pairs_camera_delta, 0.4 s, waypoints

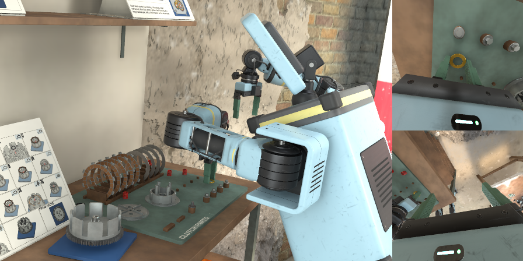R 188 -64 1941, -9 97 24, 67 -12 73, 110. L 46 164 1757, -9 97 24, -42 18 -89, 36. Base. Camera 602, 9 -97 -24

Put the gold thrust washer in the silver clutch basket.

R: position x=+0 y=+0 z=+0 | L: position x=-61 y=-65 z=-124 grip=-35 | base forward=+0 left=+0 turn_left=+0.0
